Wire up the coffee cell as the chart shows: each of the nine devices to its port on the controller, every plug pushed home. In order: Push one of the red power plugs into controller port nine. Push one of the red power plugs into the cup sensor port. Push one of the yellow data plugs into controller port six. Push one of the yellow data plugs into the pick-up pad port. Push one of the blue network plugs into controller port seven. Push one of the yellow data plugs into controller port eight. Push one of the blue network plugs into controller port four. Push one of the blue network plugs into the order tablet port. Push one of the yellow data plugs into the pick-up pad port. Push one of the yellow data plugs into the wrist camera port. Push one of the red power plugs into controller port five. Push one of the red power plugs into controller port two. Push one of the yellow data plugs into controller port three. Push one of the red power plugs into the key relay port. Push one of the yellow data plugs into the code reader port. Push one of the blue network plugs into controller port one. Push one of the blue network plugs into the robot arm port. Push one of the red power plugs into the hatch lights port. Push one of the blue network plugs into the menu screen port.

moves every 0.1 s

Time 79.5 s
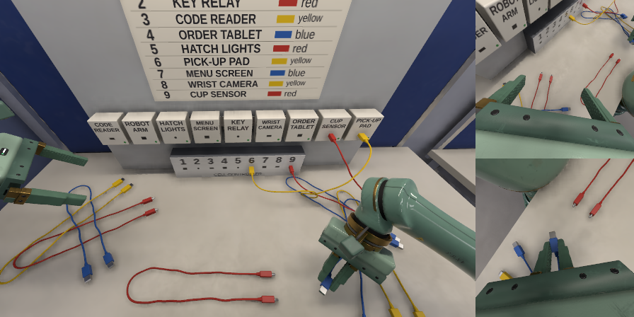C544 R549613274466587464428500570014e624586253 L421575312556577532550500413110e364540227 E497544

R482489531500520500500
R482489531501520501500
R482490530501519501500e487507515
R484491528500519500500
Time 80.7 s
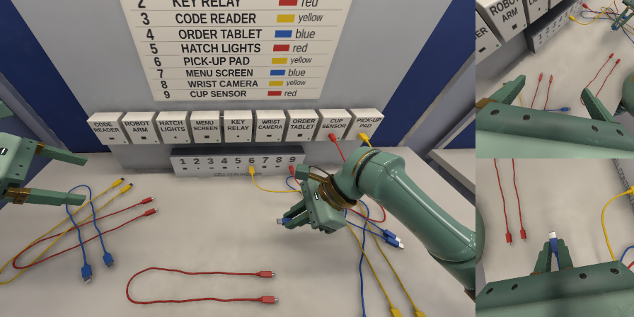C544 R533605304450587504507500600014e613591265 L421574312556577532550500413110e364539227 E497544

R494498515501519500500
R493498515500519500500
R494497515500519500500
R494497516500520500500e489504508
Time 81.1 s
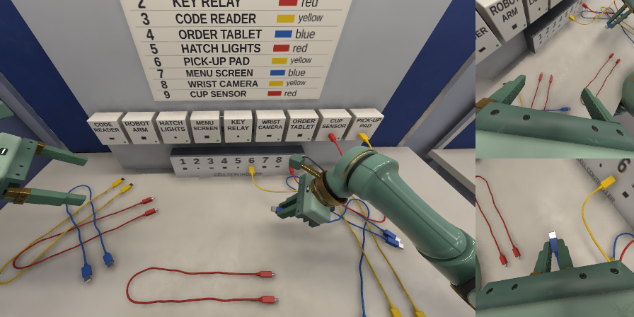C544 R530604310454587518535500594014e610592268 L421575312556577532550500413110e364540227 E497544

R494497516500520500500
R495497515501519500500
R496499515501519500500
R496500517500519500500
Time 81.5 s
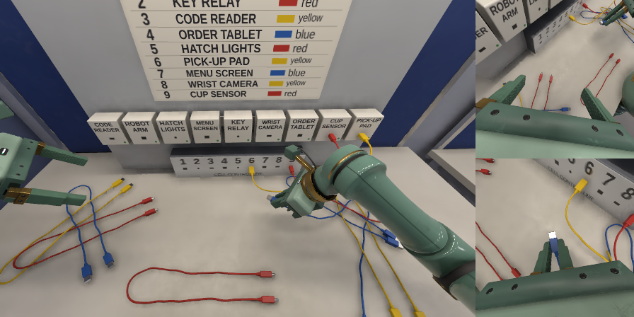C544 R528604317461587531561500579014e605593272 L421575312556577532550500413110e364540227 E497544

R496502518500520500500e485505510
R497504519500520500500
R498506518500519500500
R499505518501519500500
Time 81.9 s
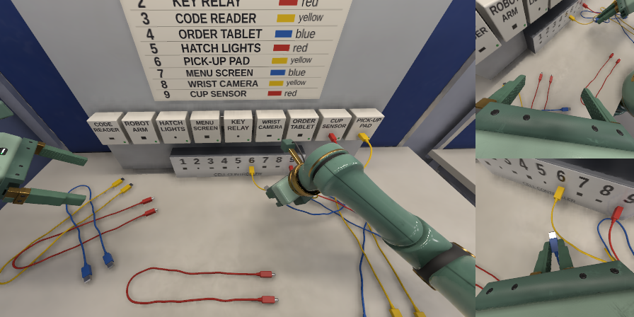C544 R527605325471587540581500558014e599594276 L421574312556577532550500413110e364539227 E497544

R500505518501519500500
R500506519500520500500
R499506519500520500500e480505506
R499505518501519500500
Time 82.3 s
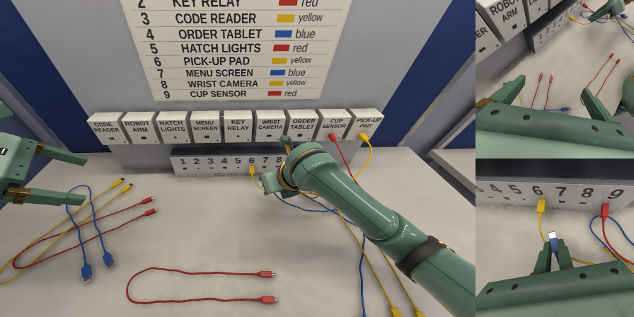C544 R526608334484587547595500532014e592596279 L421575312556577532550500413110e364539227 E497544

R499506517501518500500
R499506518500516500500
R500505519500512500500
R500504518500508500500
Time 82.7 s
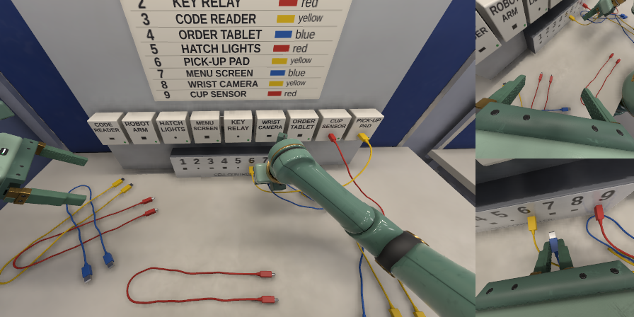C544 R526611342495587549600500509014e584597282 L421575312556577532550500413110e364540227 E497544

R500504517501505500500
R500505516501503500500
R500504512
R500502507500501500500
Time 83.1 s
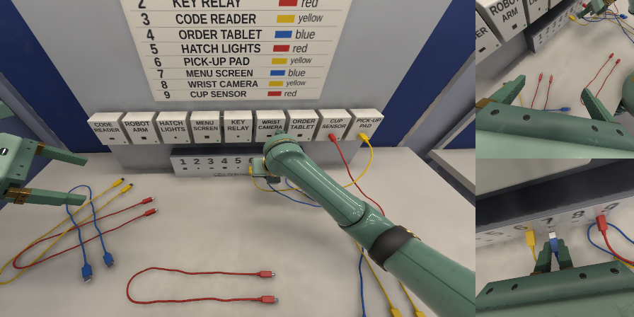C544 R526613349498587550600500504014e582596284 L421575312556577532550500413110e364540227 E497544

hold
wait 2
R500500500
hold
hold
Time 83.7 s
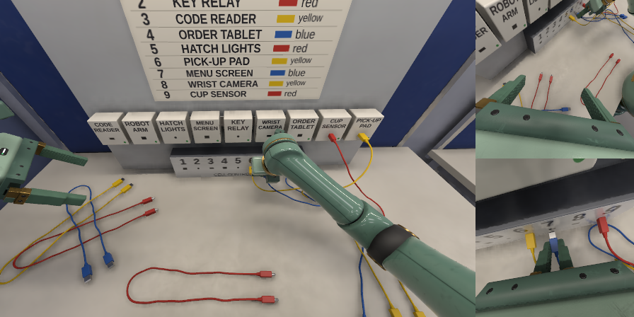C544 R526614349499587550600500503014e581595284 L421575312556577532550500413110e364540227 E497544

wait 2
R501500500
R501500501
R501500503
R500500504
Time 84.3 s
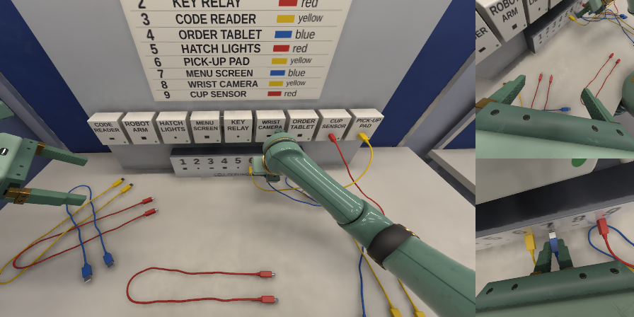C544 R526614350499587550600500503014e581595285 L421575312556577532550500413110e364540227 E497544

R500499504
R500499503500500501500
R500499502
hold
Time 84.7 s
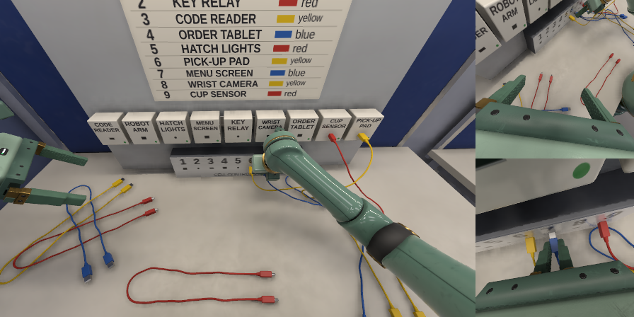C544 R526614352498587549600500503014e581595285 L421575312556577532550500413110e364540227 E497544

hold
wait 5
R500499502
R500499503
R500499504
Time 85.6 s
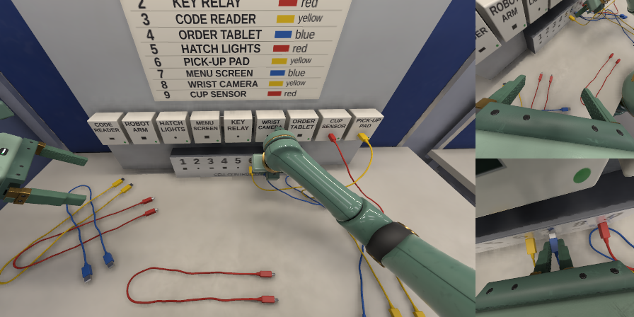C544 R526614352498587549600500503014e581595285 L421575312556577532550500413110e364540227 E497544

R500499505
R500499505
R500499505
R500500506
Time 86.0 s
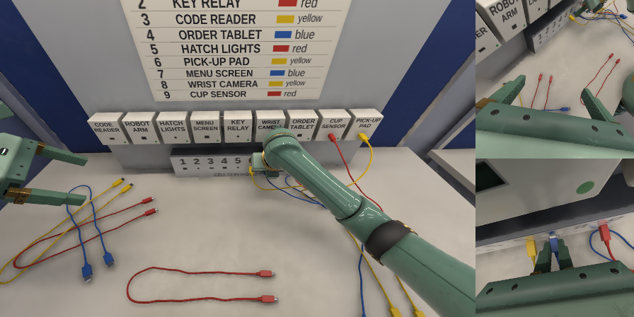C544 R526614354498587549600501503014e580594286 L421575312556577532550501413110e364540227 E497544

R500500506
R500499505
R500499504
hold
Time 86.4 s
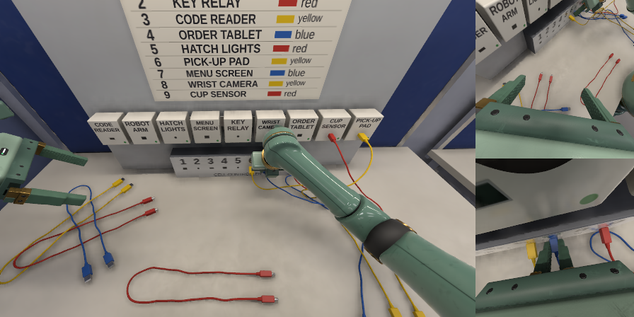C544 R526614355498587549600500503014e580594287 L421575312556577532550501413110e364540227 E497544

R500499504
hold
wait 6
R500500502
R500500501
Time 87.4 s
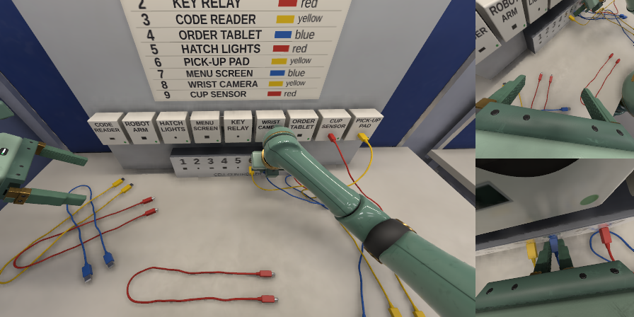C544 R526614355498587549600500503014e580594287 L421575312556577532550501413110e364540227 E497544

R500499500
R500499499
hold
hold
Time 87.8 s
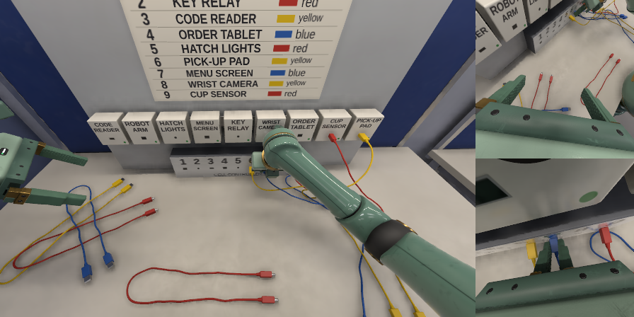C544 R526614354498587549600500503014e580594286 L421575312556577532550500413110e364540227 E497544

R500499499500500500515
hold
hold
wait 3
R500497497500499500500
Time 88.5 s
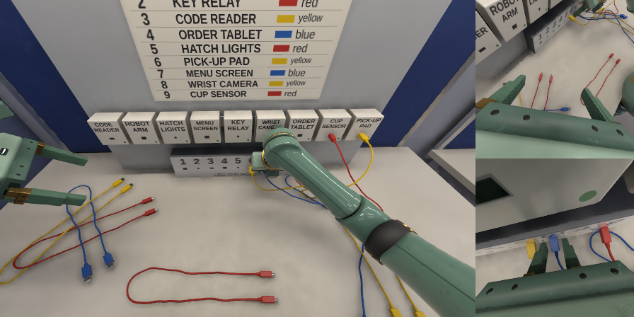C544 R526614354498587549600500503029e580594286 L421575312556577532550500413110e364540227 E497544

R500492495500498500500
R501486491500496500500
R501481488500494500500
R502481485500490499500
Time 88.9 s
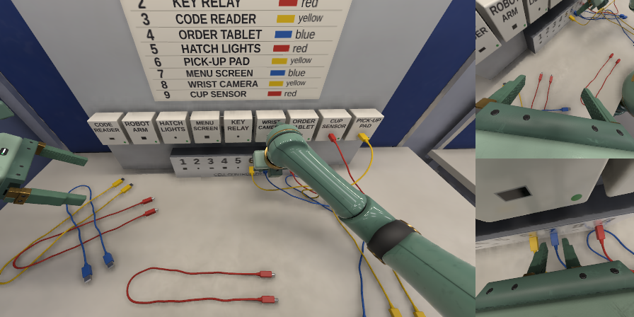C544 R526608351495587549600501509029e582593286 L421575312556577532550500413110e364540227 E497544

R504483483500487499500
R506486481500484500500
R507489479499482500500
R508490477499481500500
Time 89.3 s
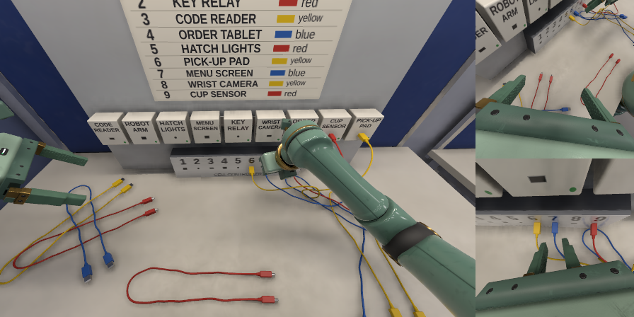C544 R528602343485587547595500531029e590592284 L421575312556577532550500413110e364540227 E497544

R508490477499480500500
R508491477499480500500
R509491477500480500500
R509491477500480500500
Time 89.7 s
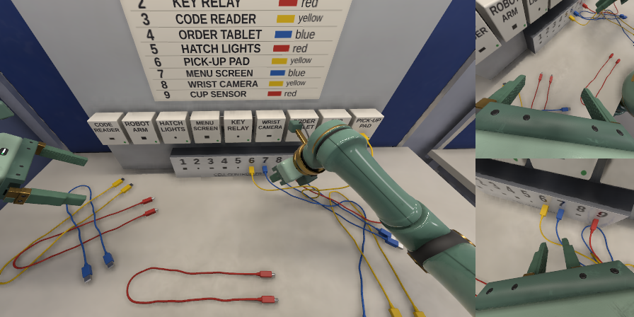C544 R532598333472587541583500556029e600590280 L421575312556577532550500413110e364540227 E497544

R508491477499480500500e518496489
R508492477499480500500
R510493477499480500500
R513496478499480500500
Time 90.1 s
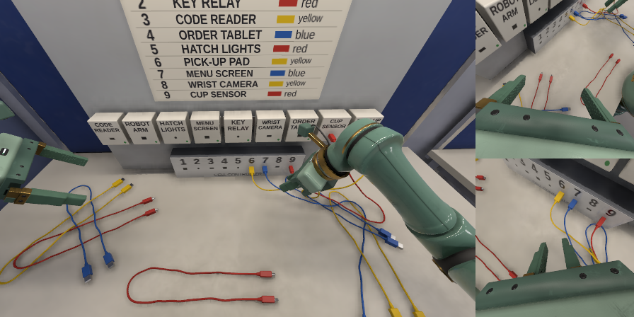C544 R536595323462587531563500578029e608588275 L421575312556577532550500413110e364540227 E497544

R515498480500480500500e517499484
R516501481500480500500
R518503481499480500504
R518503481499481500500
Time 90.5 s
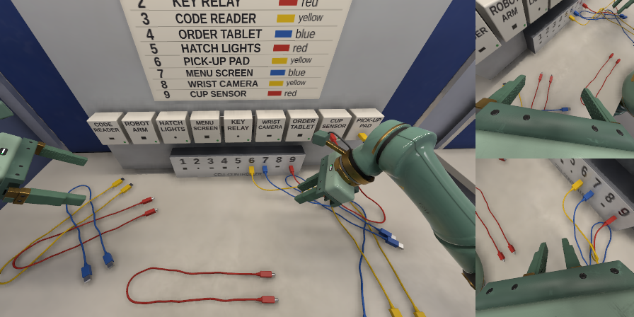C544 R543595315455587518537500593033e615587267 L421575312556577532550500413110e364539227 E497544

R519503481500481500500e513498482
R519503481500480500497
R518503482499480500500
R519503481499480500507
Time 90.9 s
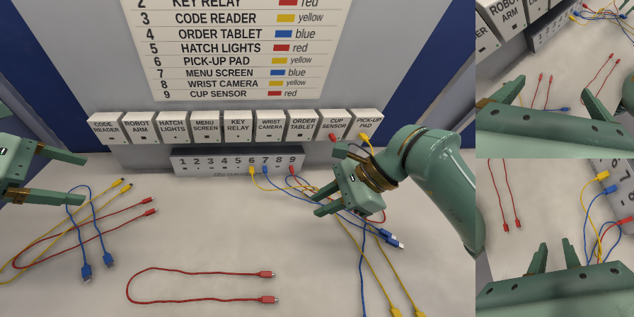C544 R551596307451587504509500600030e621585260 L421574312556577532550500413110e364539227 E497544

R519503480499481500500e511494486
R519502480500481500500
R519502481500481500500
R519503481499481499500
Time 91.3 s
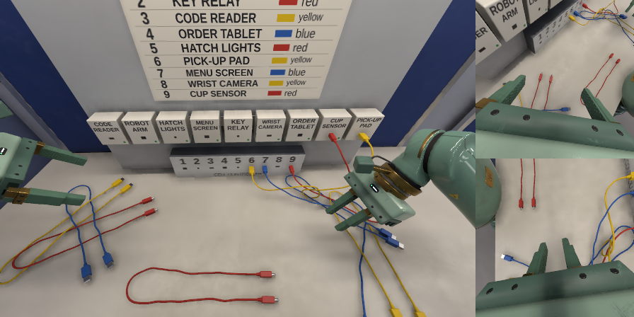C544 R559597298451587490480500598030e626582253 L421574311556577532550500413110e364539227 E497544

R519504481499480499500
R519504481500480500500e507492489
R518505481500480500500e509489489
R516507481500481500500
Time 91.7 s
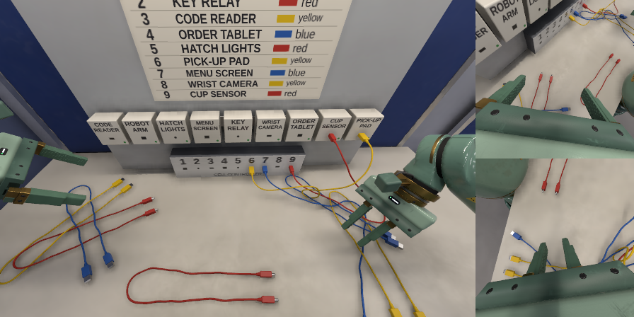C544 R567599290457587476453500588030e630578249 L421575312556577532550500413110e364540227 E497544

R515509481500481500500e511484491
R514509480500481500500
R513509480499481499500e509483493
R513509480500481499500e508483494
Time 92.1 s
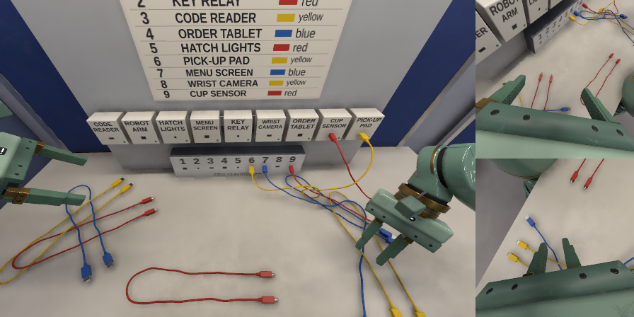C544 R573603282465587465430500571030e634571245 L421574312556577532550500413110e364539227 E497544

R513509480500481500500e508483494
R513509481500481500500
R514509481500480500500e505488494
R514510481500480500500e505485494
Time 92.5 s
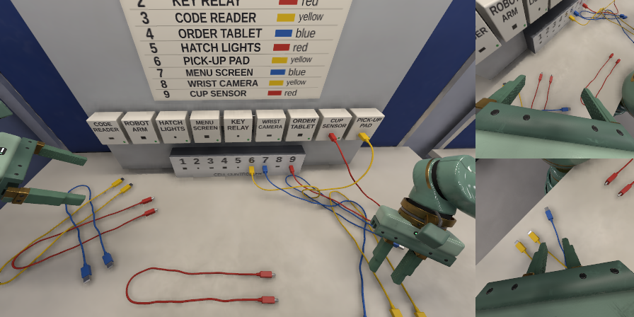C544 R578607274476587457412500548030e637566242 L421574311556577532550500413110e364539227 E497544

R514510481499481500500
R514508482499482500500
R513507484500483500500e504491495
R510505488500487500500
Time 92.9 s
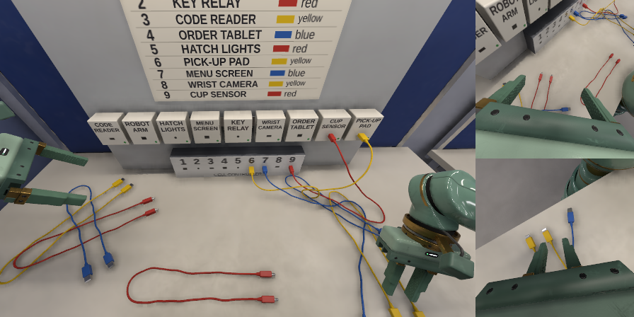C544 R584611267488587451403500523030e638561239 L421575312556577532550500413110e364540227 E497544

R506504492500492500500e502492499
R503501495500496500500
R501500498
hold
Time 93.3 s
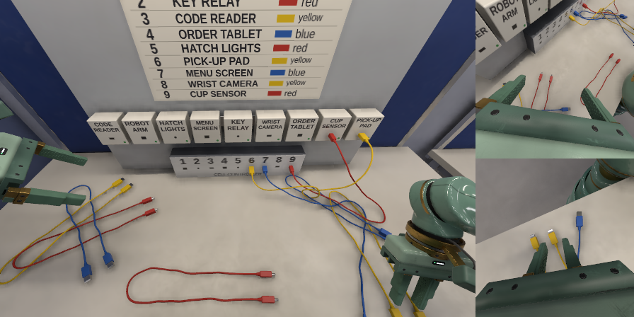C544 R586612264492587451401500515030e639559239 L421574312556577532550500413110e364540227 E497544

hold
hold
hold
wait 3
R500501499500499500500
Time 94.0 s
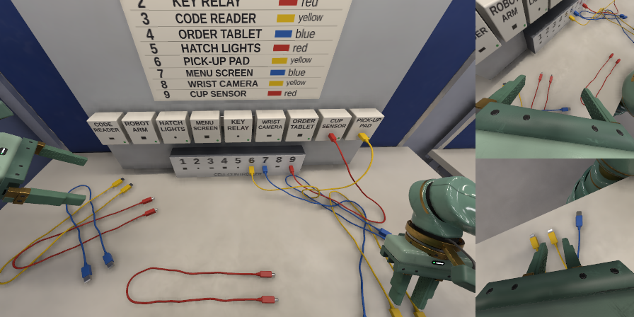C544 R586612264492587451401500515030e639559239 L421574312556577532550500413110e364540227 E497544

R500504498500497500500
R501507497500495500500
R501510497500493500500
R501513496501491500500
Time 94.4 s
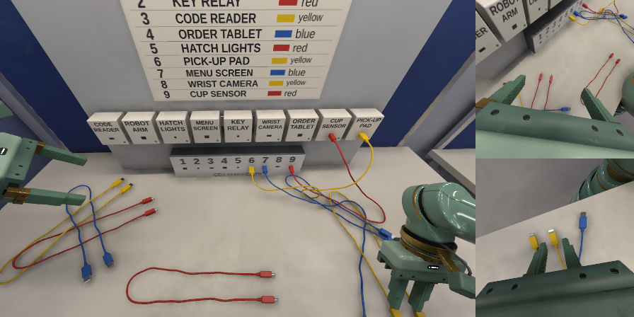C544 R586616263497587450400500506030e638562239 L421574312556577532550500413110e364539227 E497544

R501514495501491500500
R502513493500493500500
R501513493500495500500
R501511494
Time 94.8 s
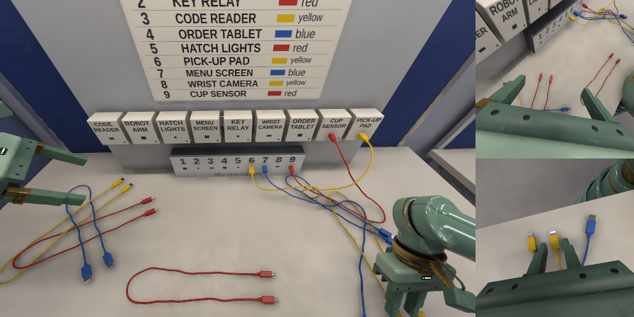C544 R587622261501587450400500497030e637567237 L421574312556577532550500413110e364540227 E497544

R500509495500499500500
R500506497
R500503498
R500501499
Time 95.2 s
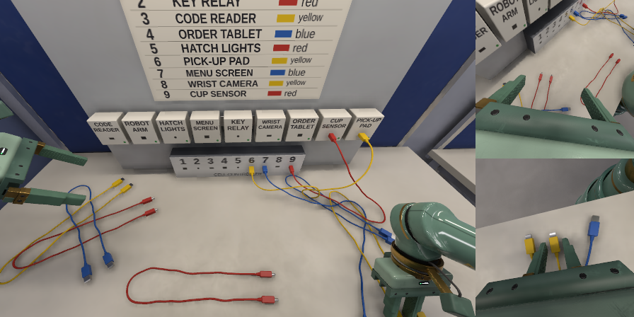C544 R587624260501587450400500497030e636569236 L421574312556577532550500413110e364540227 E497544

hold
hold
R500500500500500500470
hold
hold
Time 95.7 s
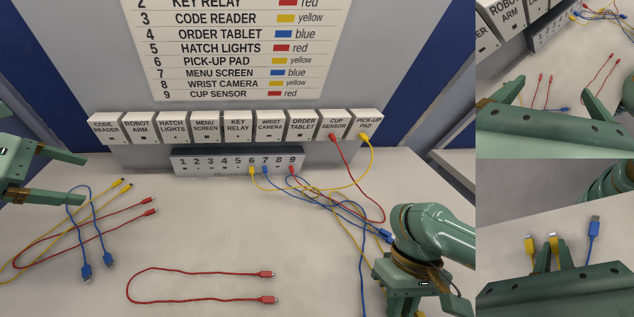C544 R587624260501587450400500497016e636569236 L421574312556577532550500413110e364540227 E497544

hold
hold
hold
R500496501500503500500
R499492502500506500500e502496498
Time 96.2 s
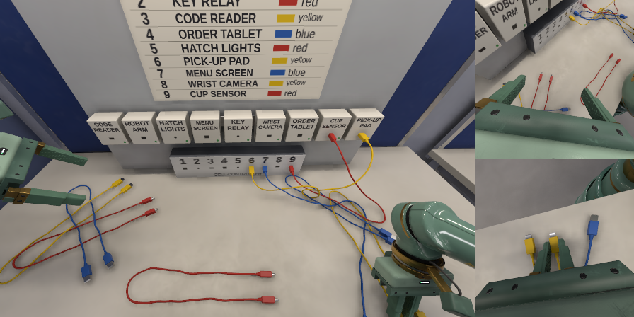C544 R587623260500587450400500499016e636568236 L421574312556577532550500413110e364540227 E497544

R498487504500511500500
R497484506500515500500
R494484510500518500500
R489485514500519500500
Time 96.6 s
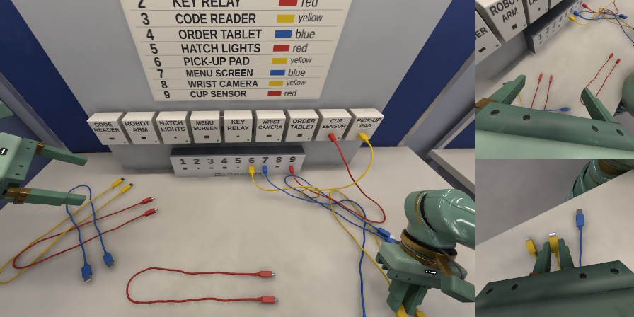C544 R584617263489587452403500522016e638564236 L421574312556577532550500413110e364540227 E497544

R484487518500519500500
R481489522501519500500
R479490524501519501500
R479490525501520501500e494514513
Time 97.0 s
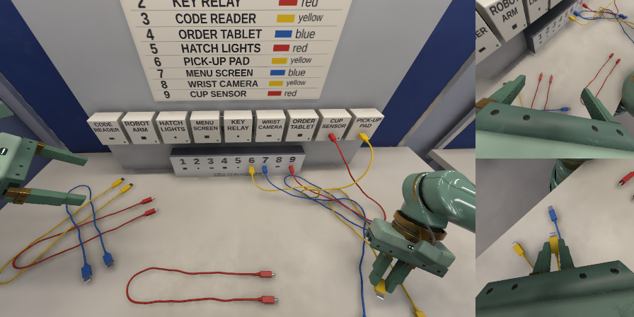C544 R576612273476587457413500549016e637564241 L421574312556577532550500413110e364539227 E497544

R479491525501520500500
R479491525501520500500
R479490525501519500500
R479490525501519500500
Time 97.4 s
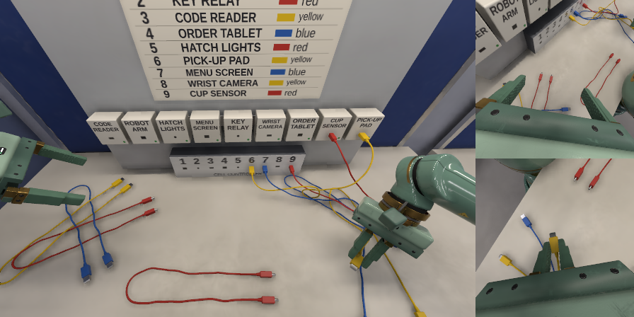C544 R567608283465588467430500572016e634569247 L421574311556577532550501413110e364539227 E497544

R481491524500520500500
R482492522500520500500
R484494520501519501500
R486496518501519501500e494509503
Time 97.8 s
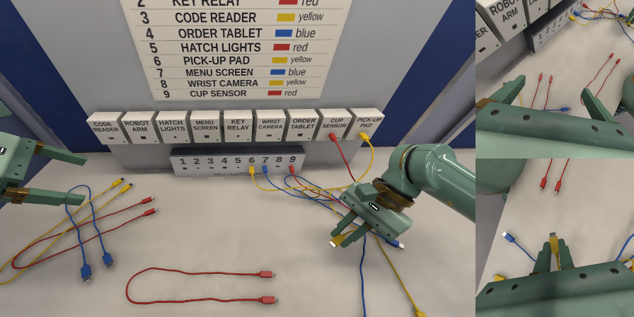C544 R560605293457588478454500589016e632572253 L421574311556577532550500413110e364539227 E497544

R488496517501520500500
R488497517500520500500
R488497517500519500500
R489497517501519500500
